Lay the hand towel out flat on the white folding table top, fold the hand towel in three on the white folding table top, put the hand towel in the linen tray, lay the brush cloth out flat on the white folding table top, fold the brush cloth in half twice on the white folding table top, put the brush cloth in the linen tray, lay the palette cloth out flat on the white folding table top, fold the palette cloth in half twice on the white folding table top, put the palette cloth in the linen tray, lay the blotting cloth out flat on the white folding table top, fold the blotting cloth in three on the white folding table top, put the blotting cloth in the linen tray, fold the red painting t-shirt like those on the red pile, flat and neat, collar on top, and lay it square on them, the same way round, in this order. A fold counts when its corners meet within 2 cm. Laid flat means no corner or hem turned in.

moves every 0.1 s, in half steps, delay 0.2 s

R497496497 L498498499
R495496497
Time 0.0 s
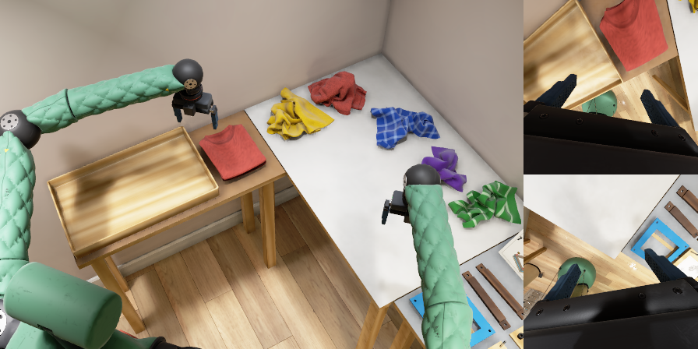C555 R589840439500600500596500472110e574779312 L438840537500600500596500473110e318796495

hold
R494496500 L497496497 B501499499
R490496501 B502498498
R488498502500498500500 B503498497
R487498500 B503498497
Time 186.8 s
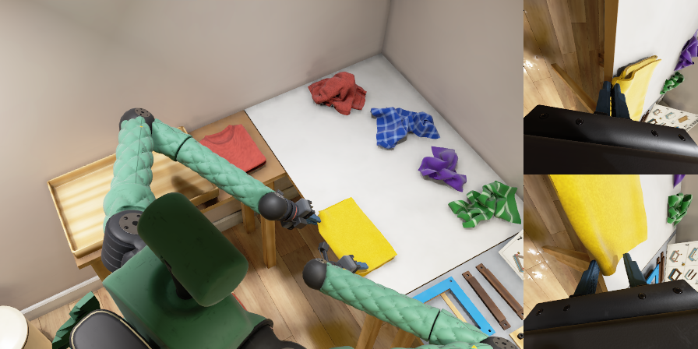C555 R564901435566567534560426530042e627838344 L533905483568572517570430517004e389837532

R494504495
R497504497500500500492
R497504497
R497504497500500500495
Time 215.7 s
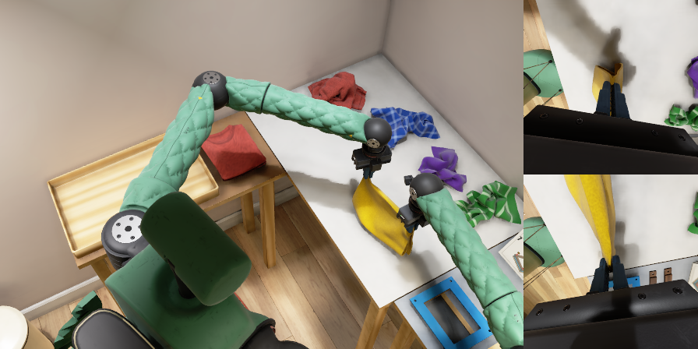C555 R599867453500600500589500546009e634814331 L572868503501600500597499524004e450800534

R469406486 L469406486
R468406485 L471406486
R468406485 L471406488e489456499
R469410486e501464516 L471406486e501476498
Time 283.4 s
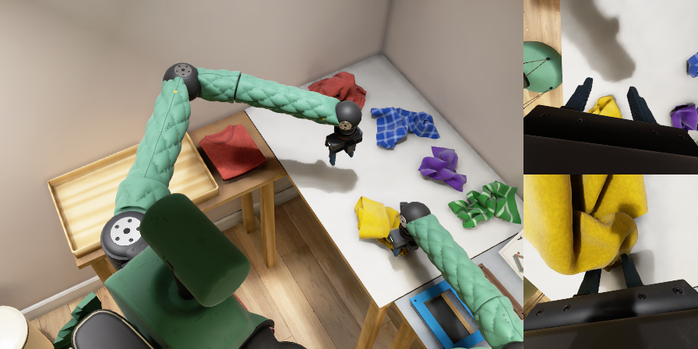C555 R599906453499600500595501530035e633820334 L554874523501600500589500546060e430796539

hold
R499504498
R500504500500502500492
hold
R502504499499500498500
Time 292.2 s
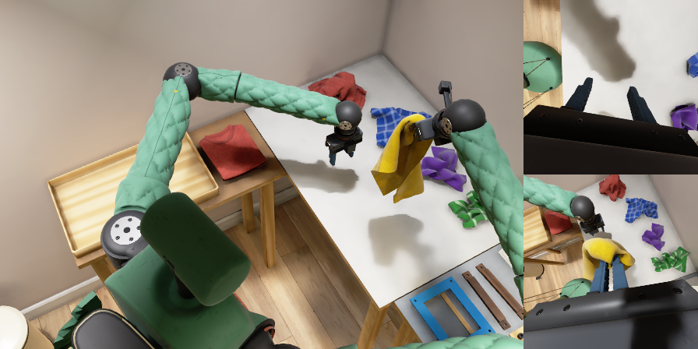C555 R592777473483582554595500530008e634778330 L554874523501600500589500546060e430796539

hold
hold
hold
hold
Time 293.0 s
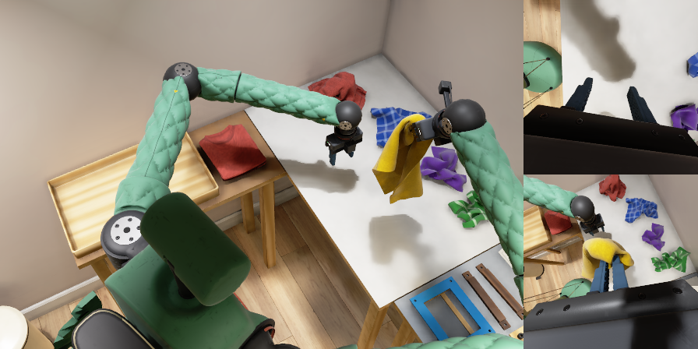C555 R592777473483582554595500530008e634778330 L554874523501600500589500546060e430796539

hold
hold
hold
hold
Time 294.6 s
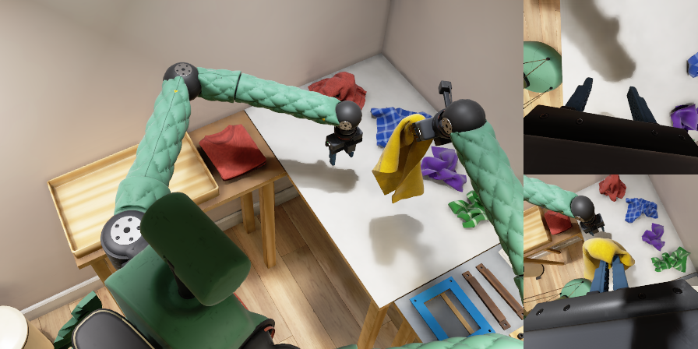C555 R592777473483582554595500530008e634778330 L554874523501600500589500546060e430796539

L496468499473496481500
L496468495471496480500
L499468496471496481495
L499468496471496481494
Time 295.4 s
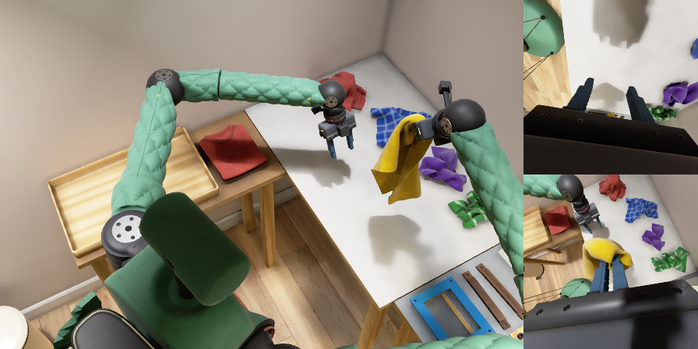C555 R592777473483582554596500530008e634778330 L554864523523592468586496551057e415804540

L501466496471496481500
L501466496471496480497
L498470494471498480500
L497470497473496481500
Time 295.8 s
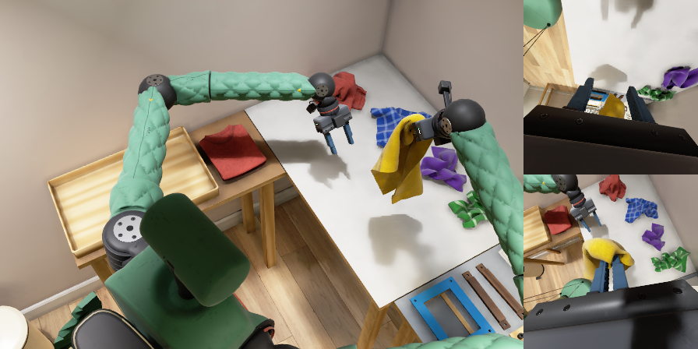C555 R592777473483582554596500530008e634779330 L554857523536580452584496554057e408809540

L499468496471496481500
L499468496471496481500
L499470496471496481500
L498468494471496481500e498540492
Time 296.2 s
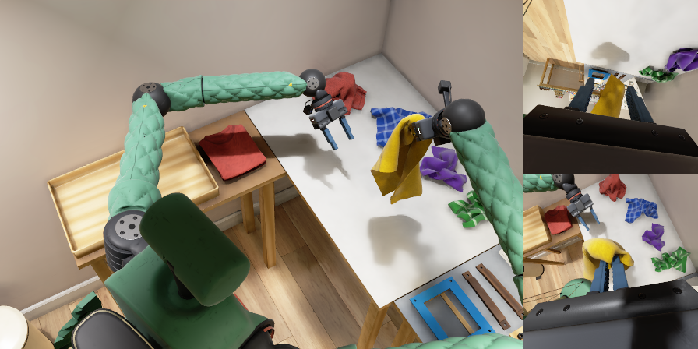C555 R592777473483582554595500530008e634779330 L554851522547562438582496558054e402817538

L498468494471496481503
L499466496471496481497
L499468496471496480500
L499468496471496480496
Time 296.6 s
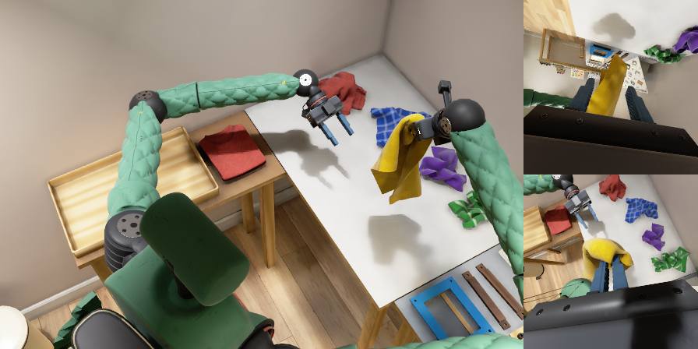C555 R592777473483582554595500530008e634779330 L554845522556542428579497561054e398824537

L498470494473498481500
L498470494474498483500
L501480496482498489500
hold
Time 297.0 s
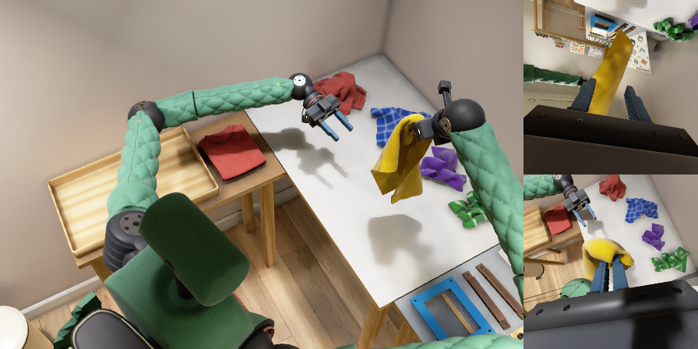C555 R592777473483582554596500530008e634779330 L554839521562518424578499563050e396833534

L499496496
hold
hold
hold
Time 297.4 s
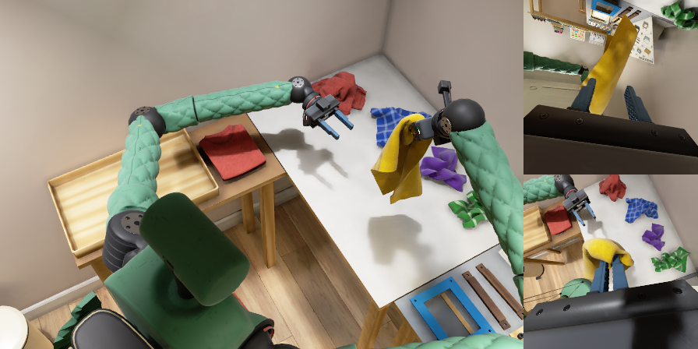C555 R592777473483582554595500530008e634779331 L554837521564509423577500564050e395837533

L501496498
hold
L501496496
Le513498502
hold
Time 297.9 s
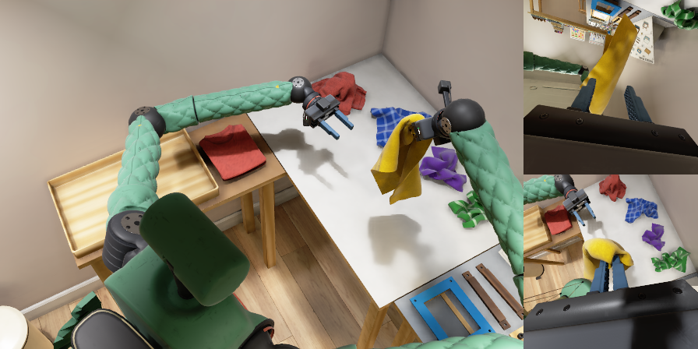C555 R592777473483582554596500530008e634779330 L554837521564509423577500564050e396837533

hold
hold
hold
R494496495502512499500 L504502499502500499500
R490496495502522499500 L508508500502500501500
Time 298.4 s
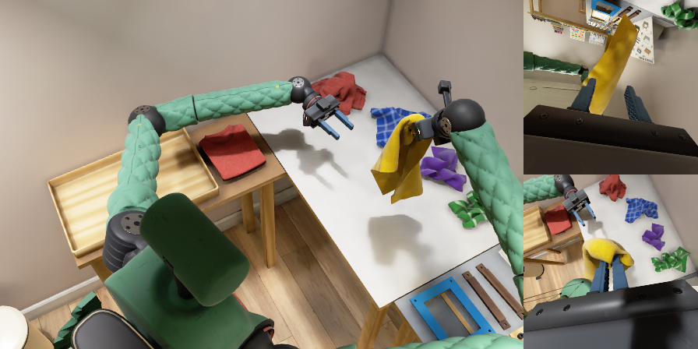C555 R592777473483582554596500530008e634779331 L554837521564509423577500564050e396836534

R488496493500526500500 L510510499503502503500
R489498493500528500500 L510510499
R490498495500528500500e497484509 L512510498502502501500
R490498495500528500500 L513512500502502501500
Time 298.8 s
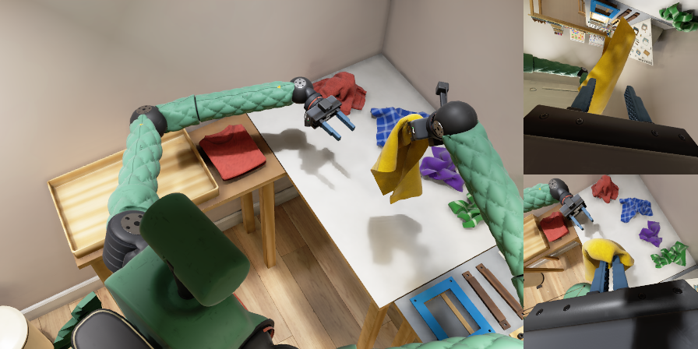C555 R590777473490582556598500517008e634777330 L555839521563511423577500563050e397836534

R488496495500526500500 L513510500503500503500
R488496495502526499500 L510510499503500503500
R488498493502528499500 L508510500504502501500
R488498493500528500500 L511510501504502501500
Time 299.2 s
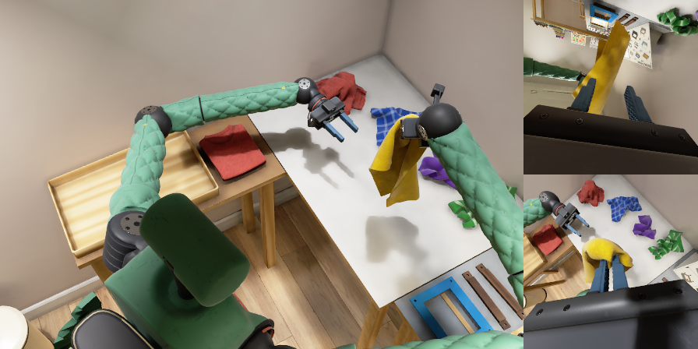C555 R588777472502582557600500497008e633773330 L558841522562513423578500563050e401837534

R489496493500528500500 L511510503
R490498495500528500500 L513508500503500503500
R490498495500528500500e496484522 L512510498503502503500
R490498495500526500500 L511508497503502503500
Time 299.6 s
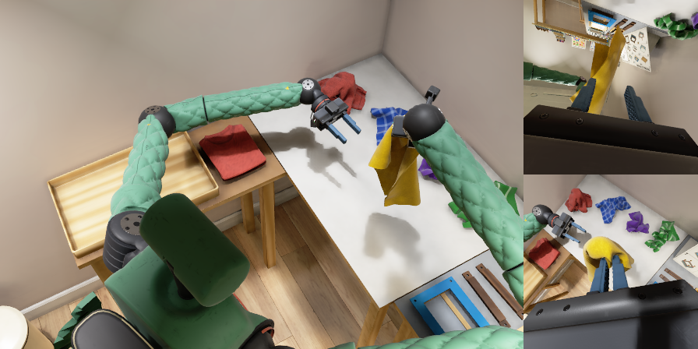C555 R586777471513582556597499478008e632769333 L560844522561515422579499562050e404837534

R489496493500526500500 L509510495
R488500493500528500500 L511508495502500501500
R486496496500528500500 L512508492504502501500
R487496498500528500500 L512506490505502503500
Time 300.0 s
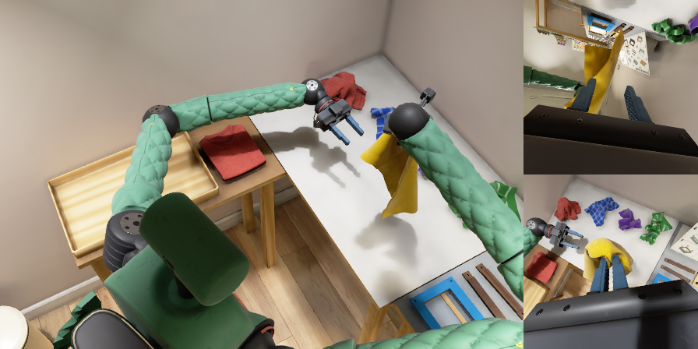C555 R584778471524582552591500459008e631765336 L563847522560518422579500561050e407837534

R487496498500528500500 L512508490
R489496497500528500500 L510508493502500501500
R489496497500528500500e489484534 L510508493502502501500
R488496495500528500500 L511506495503502503500
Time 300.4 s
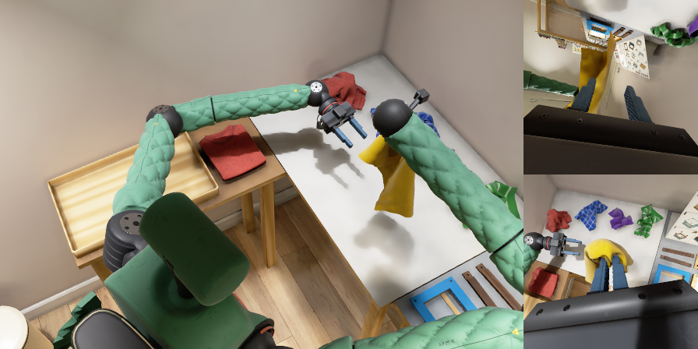C555 R582778471534582546581500441008e629761342 L566849521559520422580500560050e410837534

R486496496500526500500 L512506492
R489498497500526500500 L512504492502500501500
R489496497500528500500 L512506492504502501500
R486496496499528498500e486484538 L512506492505502503500
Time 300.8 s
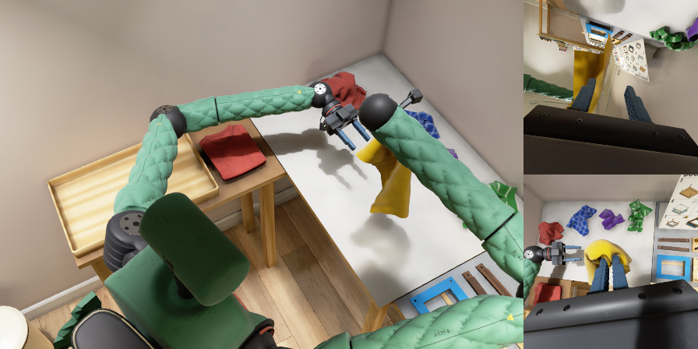C555 R579778470542582538568500427008e627757348 L568851520558522422580500559050e413837534

R488496495501526498500e481466529 L512508492
R489496497502526499500e479456521 L512506492502500501500
R493494496500518500500 L507502494502500501500
hold
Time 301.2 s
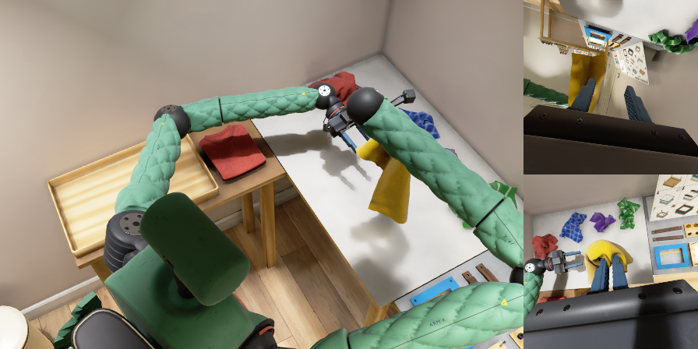C555 R577778471549582529552499415008e623751354 L571853519557525422581500559050e416837534

hold
hold
L501498496
hold
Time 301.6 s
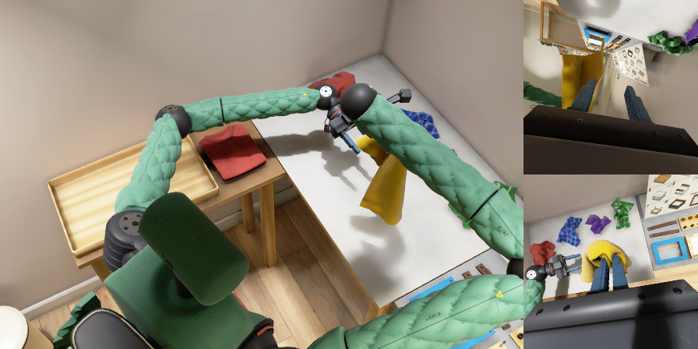C555 R576777471551582525545499411008e621747356 L572854519557526422581500559050e417836534

R501496496
hold
R502498493 L501496496
R500498494
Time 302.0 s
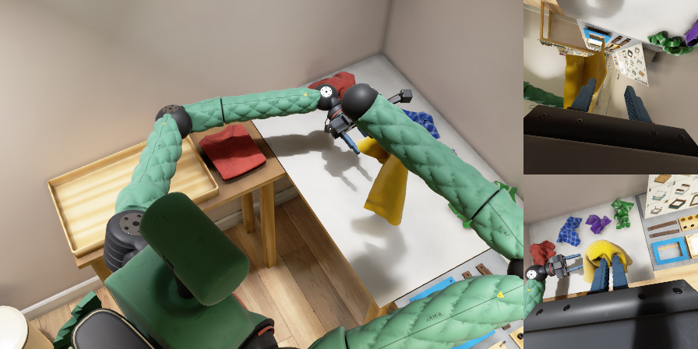C555 R576777470551582525546499411008e621747356 L572854519557526422581500559050e417837534

hold
hold
hold
hold
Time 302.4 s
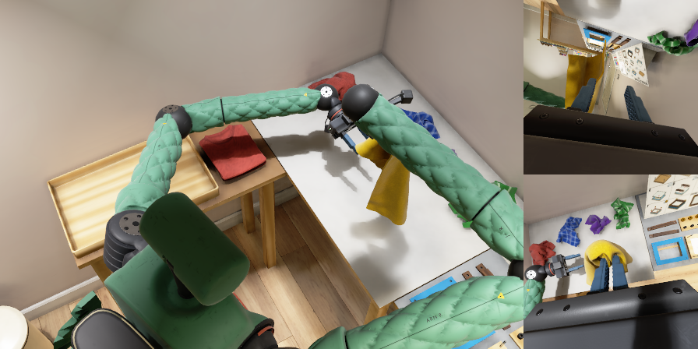C555 R576777470551582526546499411008e621747355 L572854519557526422581500559050e417837534

hold
hold
hold
hold
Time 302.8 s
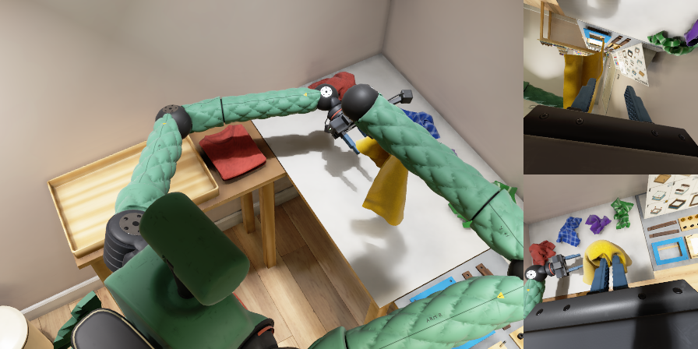C555 R576777470551582526546499411008e621747355 L572854519557526422581500559050e417837534

hold
hold
hold
hold
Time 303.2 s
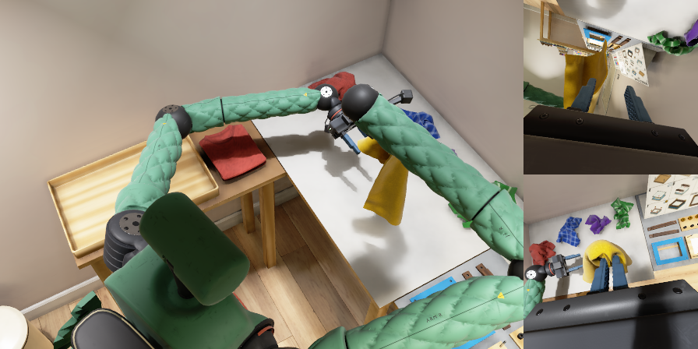C555 R576777470551582526546499411008e621747355 L572854519557526422581500559050e417837534

hold
hold
hold
hold
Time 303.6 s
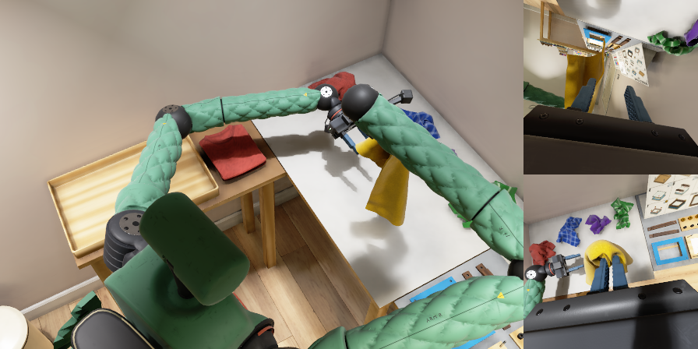C555 R576777470551582526546499411008e621747355 L572854519557526422581500559050e417837534

hold
hold
hold
hold
